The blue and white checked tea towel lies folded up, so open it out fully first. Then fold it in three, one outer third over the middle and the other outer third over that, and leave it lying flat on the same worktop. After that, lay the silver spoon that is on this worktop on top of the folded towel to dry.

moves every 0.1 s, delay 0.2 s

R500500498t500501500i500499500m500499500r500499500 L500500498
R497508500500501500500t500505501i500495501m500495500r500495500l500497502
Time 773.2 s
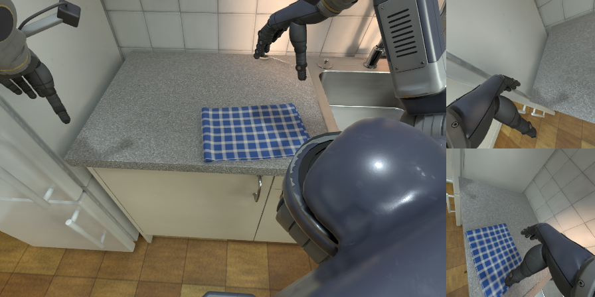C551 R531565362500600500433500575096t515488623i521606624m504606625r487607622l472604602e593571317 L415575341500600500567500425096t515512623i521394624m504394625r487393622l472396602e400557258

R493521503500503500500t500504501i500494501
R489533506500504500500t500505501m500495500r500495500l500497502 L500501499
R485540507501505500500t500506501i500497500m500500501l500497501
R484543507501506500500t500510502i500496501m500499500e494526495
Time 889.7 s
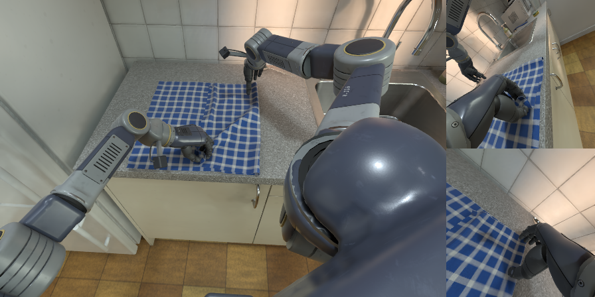C551 R524628434500600500506500600070t515504625i521589625m504590625r488590622l473591608e564558342 L485637354519598509411521459013t515467624i521440625m504439625r487444622l473442609e427589268

Lt500496500i500505500m500504500r500506500l500506500
Lt500495500i500505500m500504500l500505500
Lt500495500i500505500m500504500
Lt500495500i500505500m500504500
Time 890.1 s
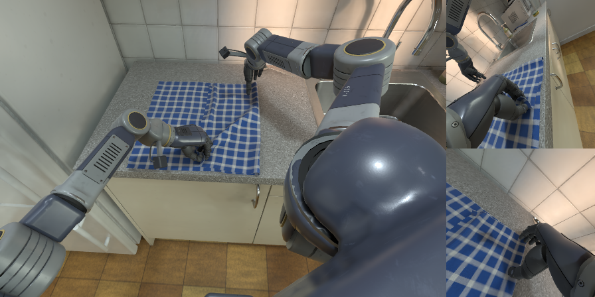C551 R524628434500600500506500600070t515504625i521589625m504590625r488590622l473591608e564558342 L485637354519598509411521459003t515462624i521445625m504444625r487451622l472449610e427589268

Lt500494500i500506499m500505500
Lt500493499i500507498m500505500
Lt500493499m500505500
Lt501489496i499507497m500502498
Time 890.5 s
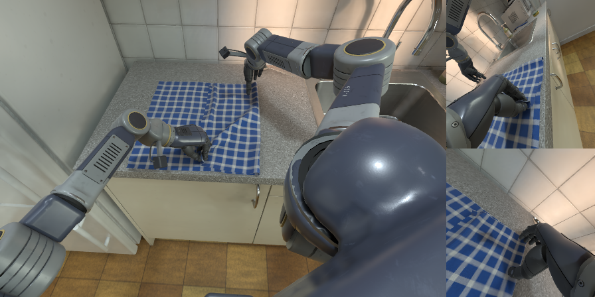C551 R524628434500600500506500600070t515504625i521589625m504590625r488590622l473591608e563558342 L485637354519598509411521459000t515460626i522447626m504449626r487453622l472451610e427589268

Lt502475490i498514494m501505496
Lt504463482i497520491m501509495
Lt505461480i496522490m501511495
hold
hold
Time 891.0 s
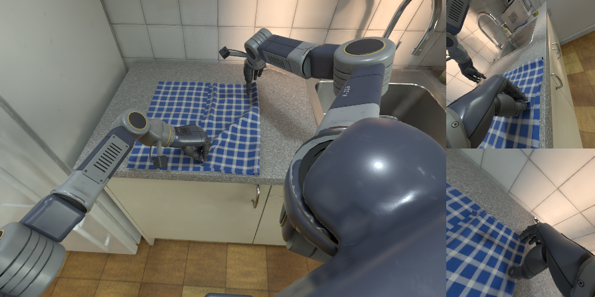C551 R524628434500600500506500600070t515504625i521589625m504590625r488590622l473591608e563558342 L485637354519598509411521459000t515459625i523448626m504449625r487453622l472451609e427589268

Lm502510494
Li496522489
hold
hold
Lm500511494
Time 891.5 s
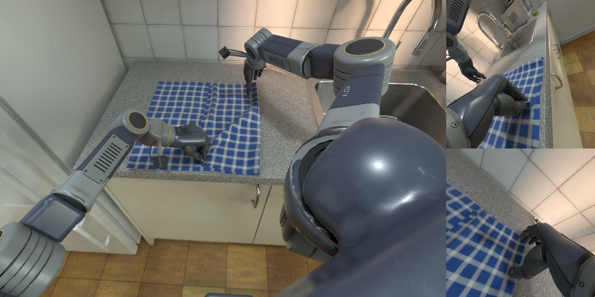C551 R524628434500600500506500600070t515504625i521589625m504590625r488590622l473591608e563558342 L485637354519598509411521459000t515458625i522449626m504449626r487453622l472451609e427589268

hold
hold
hold
hold
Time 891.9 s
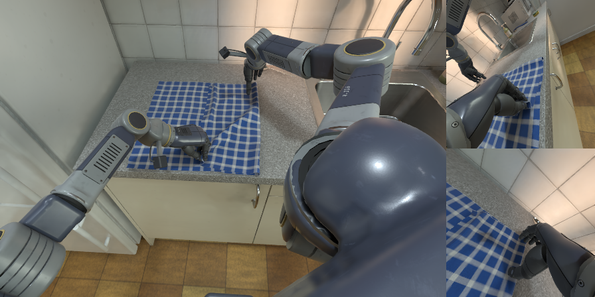C551 R524628434500600500506500600070t515504625i521589625m504590625r488590622l473591608e563558342 L485637354519598509411521459000t515457625i522448626m502450625r487453622l472451609e427589268

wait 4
L497500496503500494500
L493500493506499489500
L491500491507498487500
L491499491507498487500
L492499492506499486500e492520482
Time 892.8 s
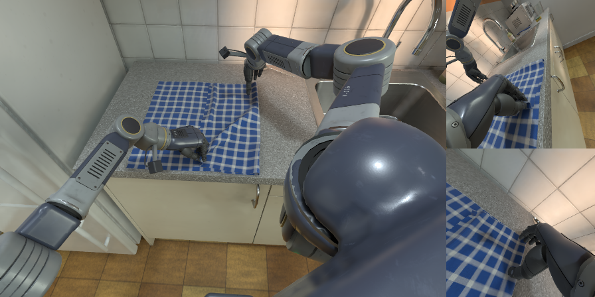C551 R524629434500600500506500600070t515504625i521589625m504590625r488590622l473591608e563558342 L483636352527596513413530460000t515457625i522448626m502450625r487453622l472451610e424593265

L493500492506499486500e494519483
L493502492507498487500
L493502492507498487500
L493503493507498487500
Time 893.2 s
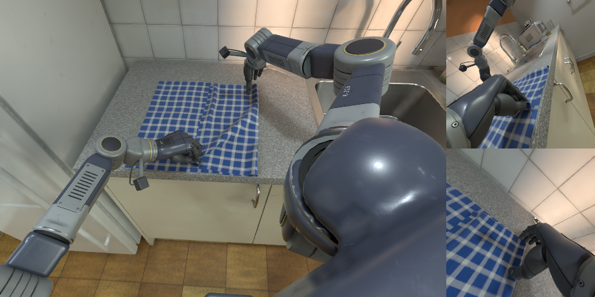C551 R525628434500600500506500600070t515504625i521589625m504590625r488590622l473591608e564557342 L481635350545586523423550462000t515457625i522448626m502450625r487453622l472451609e420602256

L494504493506498488500
L496503495504499493500
hold
L500501499500500500500
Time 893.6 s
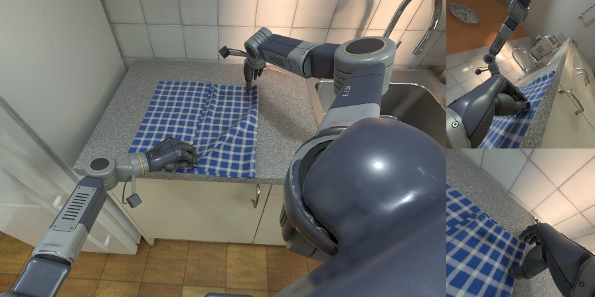C551 R525628434500600500506500600070t515504625i521589625m504590625r488590622l473591608e564557342 L478636348559573533435568465000t515457625i522448626m502450625r487453622l472451609e422611249

hold
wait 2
L501500498
hold
hold
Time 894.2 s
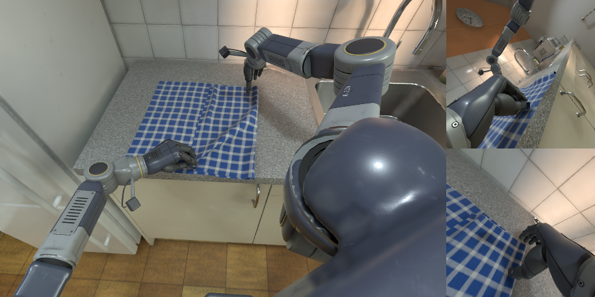C551 R525628434500600500506500600070t515504625i521589625m504590625r488590622l473591608e564557342 L478636347561572534437569466000t515457625i522448626m502450625r487453622l472451609e422611249

hold
R492500500502493498500t500508500i500491500m500492500r500492500l500492501
R485501502503485496500t500511500i500488500m500488500r500488500l500488501
R481501503504482495500t500511500i500488500m500488500r500488500l500488500
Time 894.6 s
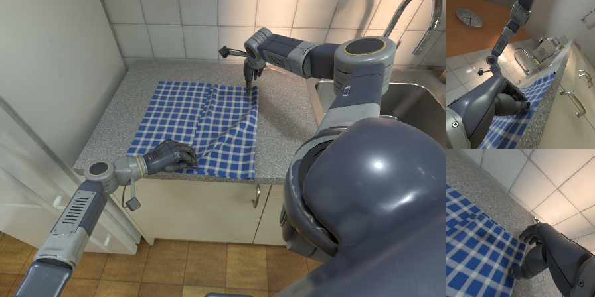C551 R524628434501600501505499600070t515504625i521589625m504590625r488590622l473591609e564557342 L478636347561572534437569466000t515457625i522448626m502450625r487453622l472451609e422612248

R482501503504483495500t500510500i500489500m500488500r500489500l500490499
R482501502504483495500t500509500i500495500m500495500r500495500l500497500e493503504
R483501502504483495500t500503500i500496500m500495500r500495500l500497500
R483501502504483495500t500503500r500498500
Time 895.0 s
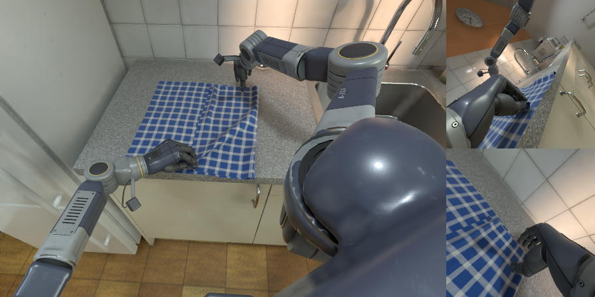C551 R517628436507599507478495597042t515517625i521574625m504574625r488575622l473576609e562560343 L478636347561572534437569466000t515457625i522448626m502450625r487453622l472451609e422612248

R483501502504483495500i500497500
R482502502504483495500t501508498i500495499m500497499
R482501502505482495500t500501500i500499500m501500500
R483501502504482495500i500501500
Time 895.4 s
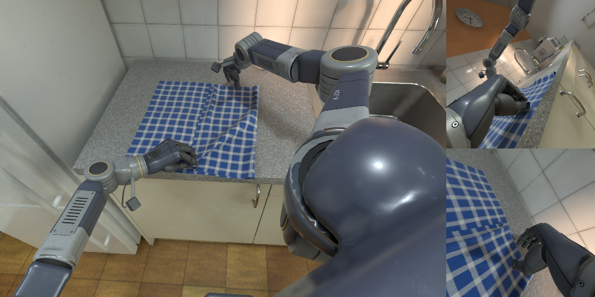C551 R509629438512598515453492588035t515521625i521571625m504571625r488572622l473574609e559562344 L478636347561572534437569466000t515457625i522448626m502450625r487453622l472451609e422612248

R483501502504483495500
R483502502504483495500t500499500m500501500e488508503
R484502502504483495500
R485503502504483495500
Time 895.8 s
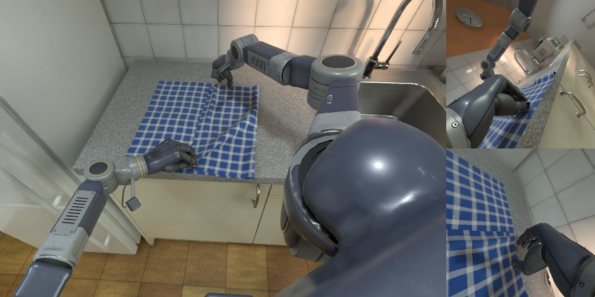C551 R501629440514596525431492572034t515522625i521571625m505571625r488572622l473574609e555567345 L478636347561572534437569466000t515457625i522448626m502450625r487453622l472451609e422612248

R487506502504483495500
R490508504503487497500
R492510503501491499500
R495511503500493500500
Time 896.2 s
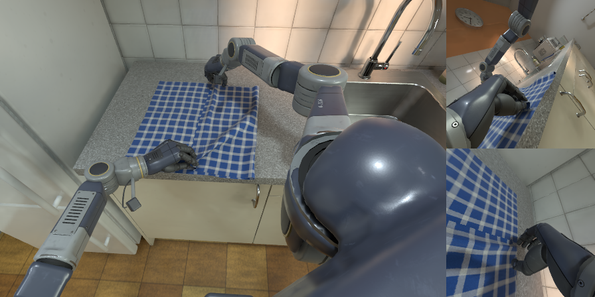C551 R496631441514593533416494554034t515522624i521571625m504572625r488572622l473574609e550572346 L478636347561572534437569466000t515457625i522448626m502450625r487453622l472451609e422612248

R497512503501494500500
R498512502501494500500
R499511501500495500500
R499507500500497500500
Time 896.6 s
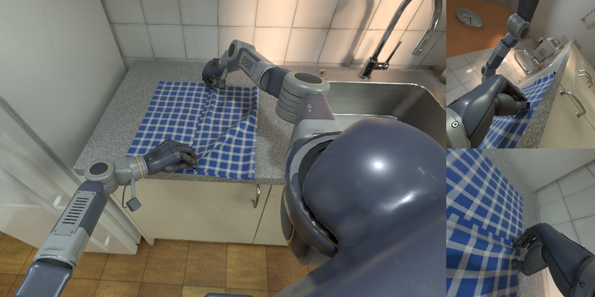C551 R493637444510593535410494543034t515522624i521571625m504572625r488572622l473574609e542577347 L478636347561572534437569466000t515457625i522448626m502450625r487453622l472451609e422612248

hold
hold
hold
hold
hold
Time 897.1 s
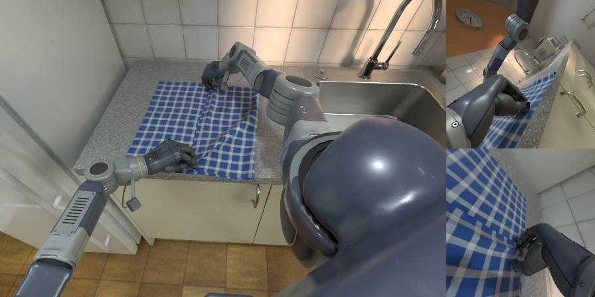C551 R492639444509593535408494540034t515522624i521571625m504572625r488572622l473574609e537578347 L478636347561572534437569466000t515457625i522448626m502450625r487453622l472451609e422612248

Rt500505500i500496500m500495500r500495500l500495500
R500499499
Rt500505500i500495500r500495500l500495500
Rt500504500i500495500m500495500r500495500l500495500
Rt500504500i500495500m500495500r500495500l500495500
Rt500504500i500495500m500495500r500495500l500495500
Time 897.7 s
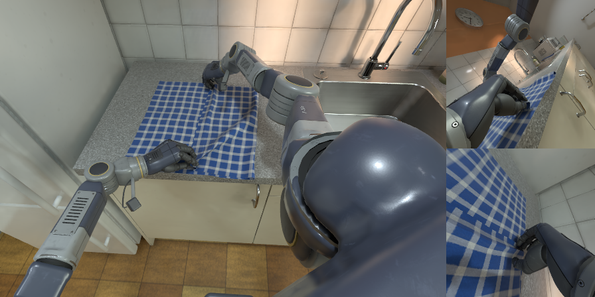C551 R492639444509593535408494540025t515526624i521567625m504567625r488567622l473569609e537578347 L478636347561572534437569466000t515457625i522448626m502450625r487453622l472451609e422612248

Rt500504500i500495500m500495500r500495500l500495500
Rt500504500i500495500m500495500r500495500l500495500
Rt500504500i500495500m500495500r500495500l500495500
Rt500504500i500495500m500495500r500494500l500495500
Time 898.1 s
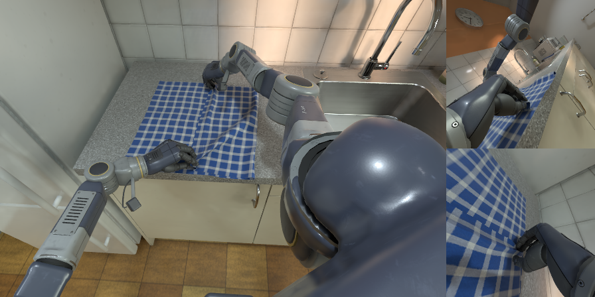C551 R492639444509593535408494540015t515531624i521561625m504561625r488561622l472563609e537578347 L478636347561572534437569466000t515457625i522448626m502450625r487453622l472451609e422612248

Rt500504500i500495500m500495500r500494500l500495500
Rt500505500i500494500m500495500r500494500l500495500
Rt500505500i500494500m500495500r500494500l500495500
Rt500505500i500493499m500495500r500494500l500495500
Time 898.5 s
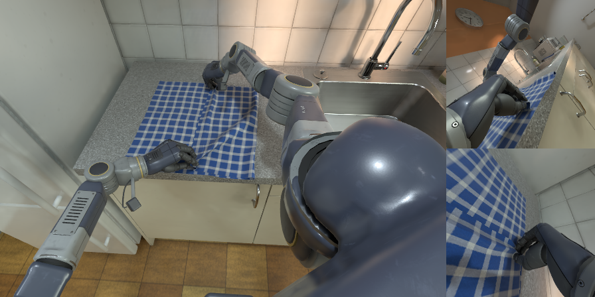C551 R492639444509593535408494540005t515535624i521555626m504555625r488555622l472557609e537578347 L478636347561572534437569466000t515457625i522448626m502450625r487453622l472451609e422612248

Rt500507499m500494499l500495500
Rt500506499i500496499m500498499
Rt501518494i499489496m500495497l501498500
Rt503530487i498482492m500491495
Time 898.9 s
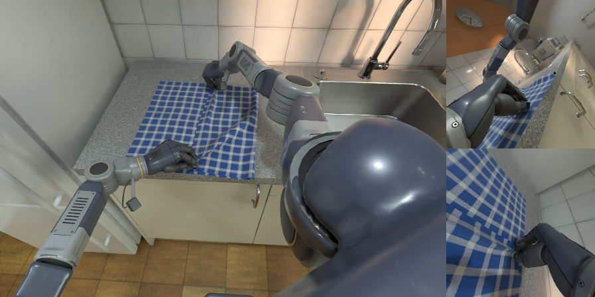C551 R492639444509593536408493540000t515536626i521552626m504551627r487548622l472551609e537578347 L478636347561572534437569466000t515457625i522448626m502450625r487453622l472451609e422612248

Rt504539480i497477489m501488493
hold
hold
hold
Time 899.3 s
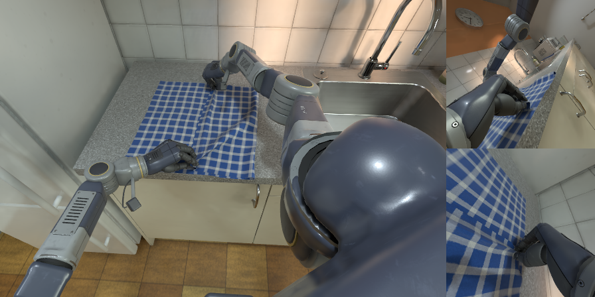C551 R492639444509593535408494540000t515538625i520552626m505552626r487547622l473549609e537578347 L478636347561572534437569466000t515457625i522448626m502450625r487453622l472451609e422612248

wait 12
R503493501504501498500 L502494501499500501500
R505486502507503496500 L504488503499500502500
R505483503508503496500 L505486502499500502500
R504485503507503496500e512488501 L505488501499500502500
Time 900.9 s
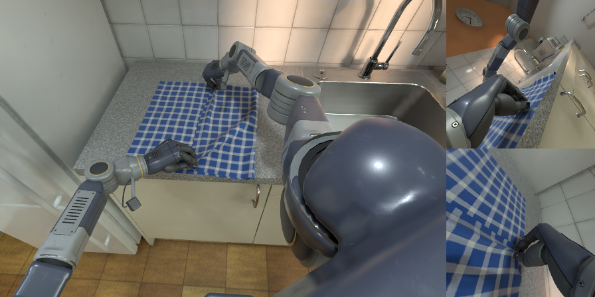C551 R493638445510592537409494540000t516538625i521552626m507553627r487547622l473549609e540578347 L479635348560573533436569465000t515457625i522448626m502450625r487453622l472451609e422611249

R503486504507503496500 L503489501499500502500
R504487506507502497500 L503489501499500501500
R504488506507502497500 L503489500499500501500
R505489505506502497500 L503490500499500502500
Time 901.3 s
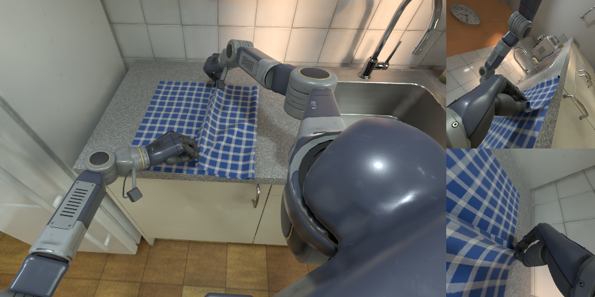C551 R495632447517587545410495544000t516538625i521552626m507553627r487547622l473549609e546573347 L480630349558575532434566464000t515457625i522448626m502450625r487453622l472451609e421609251

R503492503504501498500 L502494499
hold
hold
hold
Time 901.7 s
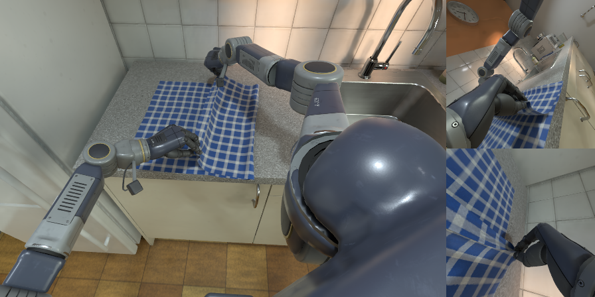C551 R497626450522582553411495546000t516538625i521552626m507553627r487547622l473549609e548570347 L481625350556577531433564463000t515457625i522448626m502450625r487452622l472451609e420607252

hold
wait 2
R507491498500502500500 L507488497500499501500e495495501
R514481497500504500500 L515475496499499502500e492490503
R519473497501505500500 L520467495499499503500e491486506
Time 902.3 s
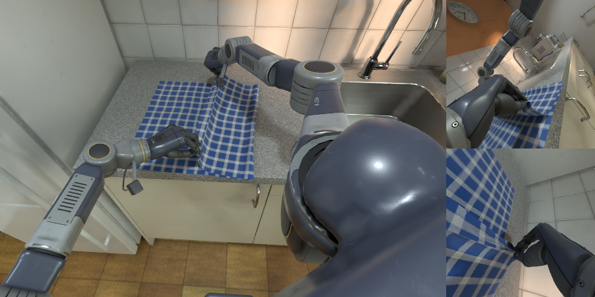C551 R497626450522582553411495546000t516538625i521552626m507553627r487547622l473549609e548570347 L482625350556577531433564463000t515457625i522448626m502450625r487452622l472451609e420607252

R521472496501505500500 L523465495498498503500e492484509
R524471496500505500500 L527465495498498503500e494481511
R527473495500506500500 L531467494498498503500e497478514
R531475495500507500500 L535471493498498502500e500477515
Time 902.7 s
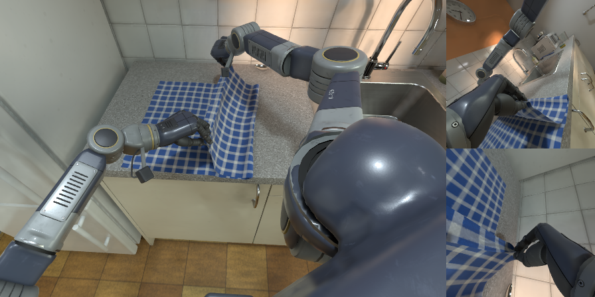C551 R505615449526581552415495552000t516538625i521551626m507553627r487547622l473549609e555563346 L491611349552580530431560460000t515457625i522448626m502450625r487452622l472451609e416601255

R534478494500508500500 L539477492498498502500
R535480494500508500500t504538480 L540482492499498503500
R534483495500507500500e516485491 L539485492499498503500
R530490495500506500500 L534492492
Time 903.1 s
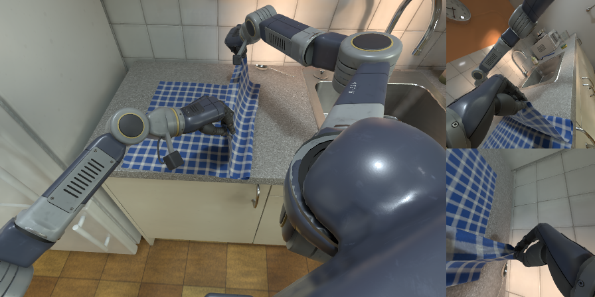C551 R519605447531582549421494561000t516538625i521551626m507553627r487547622l473549609e564555342 L506600346548583529429556457000t515457625i522448626m502450625r487452623l472451609e416592261

R525497495500505499500 L529501493499499501500
R521504495500504500500 L525509494
R517508495500503500500 L521513494e509499505
R511507497 L513510495
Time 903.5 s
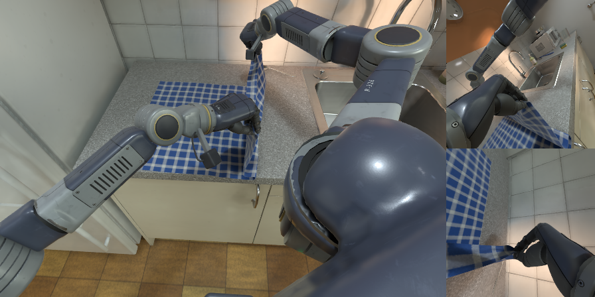C551 R531601445536582546426495567000t516538625i521551626m507553627r487547622l473549609e570551338 L520598344545585529428553455000t515457625i522448626m502450625r487452623l472451609e421585267

R504502498
L500501498
hold
R500500499
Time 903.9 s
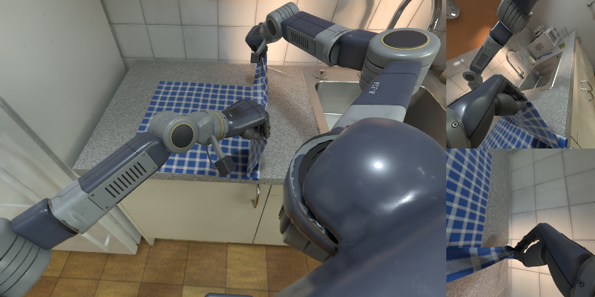C551 R535603444536582545427495568000t516538625i521551626m507553627r487547622l473549609e573552337 L524601343545585529429553454000t515457625i522448626m502450625r487452623l472451609e424585268

hold
hold
hold
hold
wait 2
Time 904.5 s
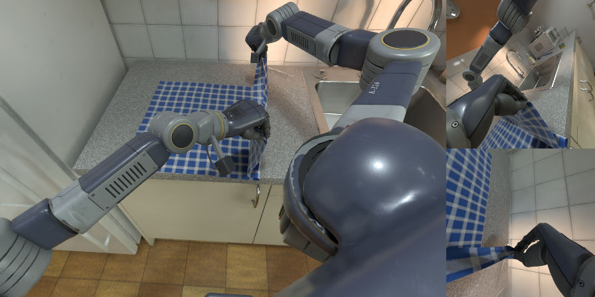C551 R535603444536582545427495568000t516538625i521551626m507553627r487547622l473549609e573552337 L524601343545585529429553454000t515457625i522448626m502450625r487452623l472451609e424585268

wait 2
R502495498 L504490497
R503489497 L508480497
R504486497 L510476496
R504488497 L509478496
R502492498 L505486497
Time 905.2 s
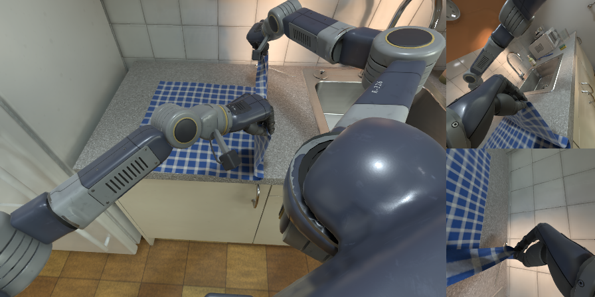C551 R536600444536582545427495568000t516538625i521551626m507553627r487547622l473549609e573551336 L527596343545585529429553454000t515457625i522448626m502450625r487452623l472451609e425582270

R500497499 L502495498
hold
hold
hold
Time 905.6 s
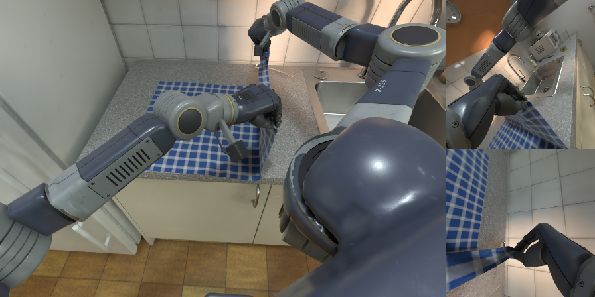C551 R536598443536582545427495568000t516538625i521551626m507553627r487547622l473549609e574549335 L529591342545585529429553454000t515457625i522448626m502450625r487452623l472451609e426579272

hold
hold
hold
hold
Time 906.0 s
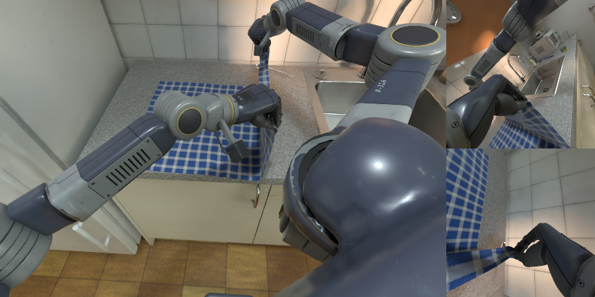C551 R536598443536582545427495568000t516538625i521551626m507553627r487547622l473549609e574549335 L529591342545585529429553454000t515457625i522448626m502450625r487452623l472451609e426579272

hold
hold
hold
hold
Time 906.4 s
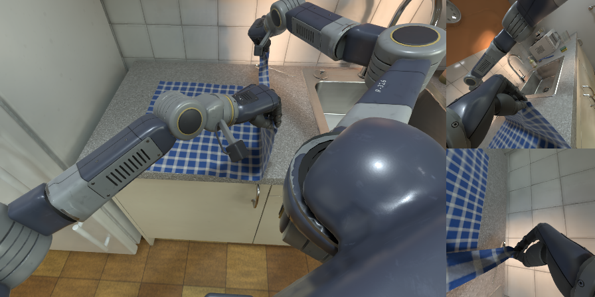C551 R536598443536582545427495568000t516538625i521551626m507553627r487547622l473549609e574549335 L529591342545585529429553454000t515457625i522448626m502450625r487452623l472451609e426579272

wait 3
R491504500500499500500 L488505499
R482509500500497500500e492502505 L477511500501500499500
R475513501501496500500e488503509 L469515500501501498500
R473514502501496500500 L466516500501501498500
R473516501501496500500 L466519501501501498500
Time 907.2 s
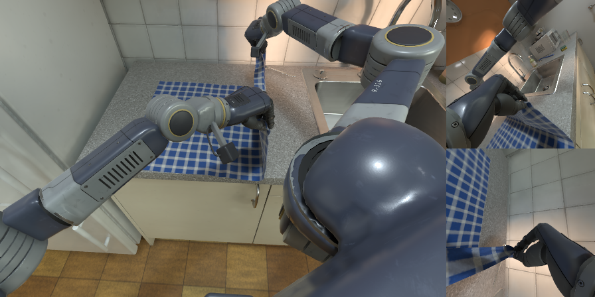C551 R532600444535582545426495567000t516538625i521551626m507553627r487547622l473549609e572550337 L524593343545584529429554455000t515457625i522448626m502450625r487452623l472451609e423582269

R473518501501495501500 L467522501502501497500e488524481
R474520501502494502500 L468524501502501497500
R474521501502494503500 L469526501502501497500
R476522501502494503500 L471528500502502497500
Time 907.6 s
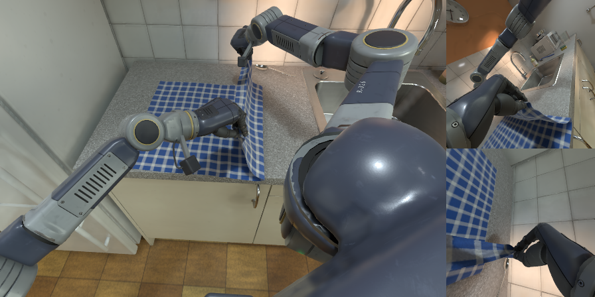C551 R522606445533582548422494563000t516538625i521551626m507553627r487547622l473549609e567554340 L511600344548582530430557457000t515457625i522448626m502450625r487452623l472451609e417592261

R478523501502493503500 L473529500502502496500
R482522500503494503500 L478527500502501497500
R486519500503495503500e494515501 L481524501502501498500
R489516500502496502500e492513503 L485521500501501498500
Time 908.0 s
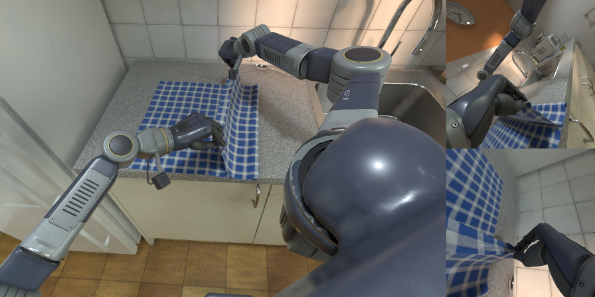C551 R511615446524582552417490555000t516538625i521551626m507553627r487547622l473549609e563563343 L498611345553579531432562460000t515457625i522448626m502450625r487452623l472451609e417603253

R490514500501497502500 L488518499501501498500
R490513499501497502500 L488517499501501498500
R492511500502497502500 L489515500501501499500
R495508499501498501500 L494510499
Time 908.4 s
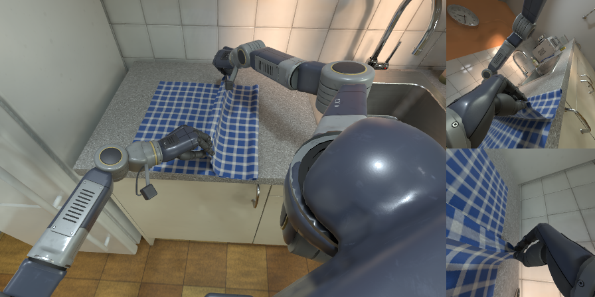C551 R504624446517581556414485548000t516538625i521551626m507553627r487547622l473549609e560569343 L490622346557575532434566463000t515457625i522448626m502450625r487452623l472451609e419609249

hold
L500501498500500500500
hold
R499500499 L498501499500500499500
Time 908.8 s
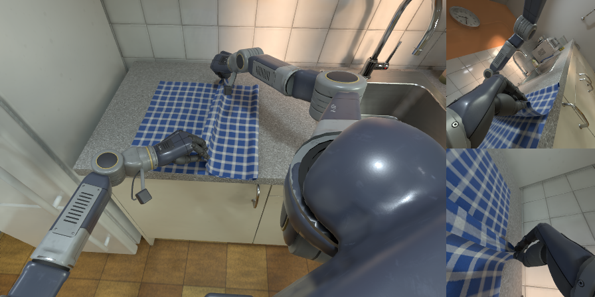C551 R501628447514581558412483545000t516538625i521551626m507553627r487547622l473549609e558574343 L487626346558574532435567465000t515457625i522448626m502450625r487452623l472451609e420610249

R494504500501499503500 L491504499502502497500
R488508500501497506500 L485509499503504495500
R488509500501497506500 L483510500502504495500
R489509500501498505500 L485510500502504495500
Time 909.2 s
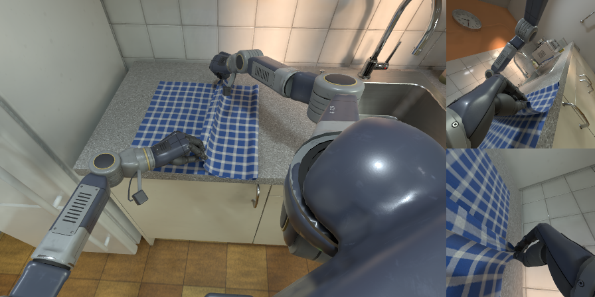C551 R499629447511581558412480544000t516538625i521551626m507553627r487547622l473549609e558575343 L484627346561572532436569467000t515457625i522448626m502450625r487452623l472451609e421611249

R492510500501499504500 L487510499502503496500
R494512500500499503500 L490512499502503497500
R497514499500499502500 L492513499502503497500
R498514499 L494513499501502498500
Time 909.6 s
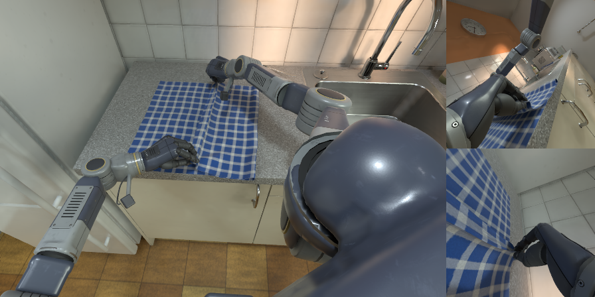C551 R495633447503581559413473542000t516538625i521551626m507553627r487547622l473549609e554583342 L479632347568566531440575473000t515457625i522448626m502450625r487452622l472451609e423610251

R500509499500500500500 L497509499500501499500
hold
L500500498
hold
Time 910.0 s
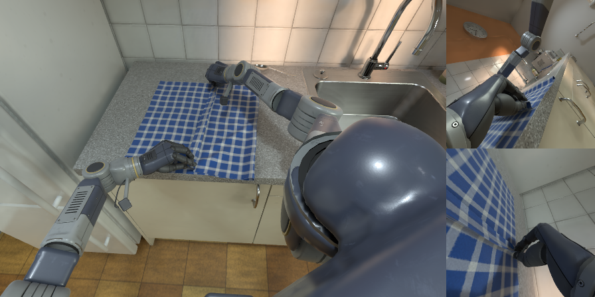C551 R494638447502581558413473541000t516538625i521551626m507553627r487547622l473549609e551588341 L477636347571564530441577475000t515457625i522448626m502450625r487452622l472451609e426608254

hold
Rt504537481i497478490 Li496523489
Rt502524489i499490495m497495496r499508501l498506501 Lt503476488i497515493m502503496r500496500l499496500
Rt500498498i500510501m498513500r499522501l497521502 Lt501498497i498498499m501492499r500488500l499488501
Rt499478500i500526500m498528501r498532501l499528500 Lt501515500i499488499m500484501r500486500l499480501
Rt499472500i499525499m499524499r500522500 Lt502518500i501486499m501487500r501490499l500487500
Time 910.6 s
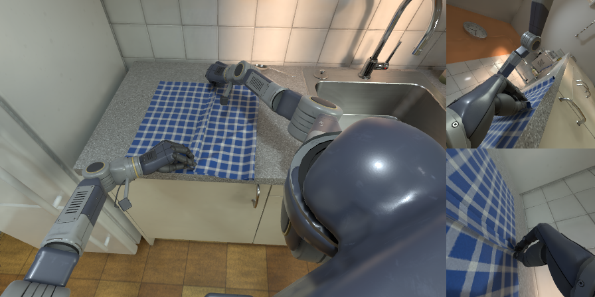C551 R494638447502581558413473541000t516538625i522551626m506553627r487548622l472550610e551588341 L477636347571564530441577475000t514456625i522447626m503450625r487451622l472450609e426608254

Rt499477500i499517498r502509498 Lt502519500i501486499m501490500r501492499l501495499
Rt500491499i499508499m500504498r502505498l502507499 Lt500508500i501494500m501497500r500494500l501497499
Lt500501500i500499500
Li500502500r500498500
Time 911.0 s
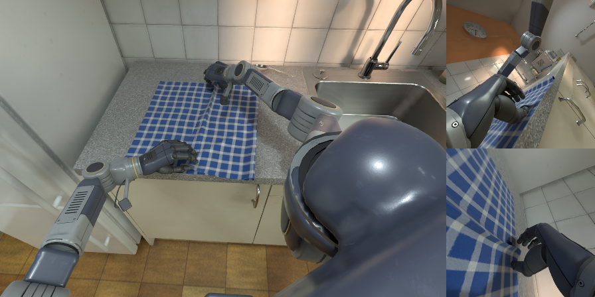C551 R494638448502581558413473541046t515516625i521576625m504578625r487576623l471577610e551588341 L477636347571564530441577475023t515472624i521434625m504434625r488438621l471434610e426608254

hold
Rl500501500
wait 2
Rt501499501
R500498498499500500500 L498500498
R501490497497501498500 L491495496500499502500e489500494
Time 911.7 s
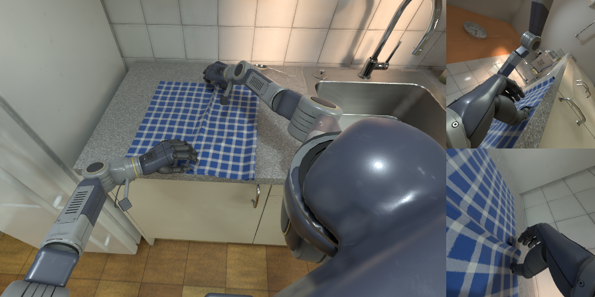C551 R494638448502581558413473541050t515514624i521579625m504579625r488580621l473582609e551588341 L477636347571564530441577475025t515473624i521433625m504433626r488433621l472431609e426608254

R503482496494503496500 L484489495499497504500e481501487
R506479494492506497500t500501499e508465508 L484485496497494506500
R510483492490509500500e508467506 L489484499496493507500
R513486492490511501500 L493483501496492507500
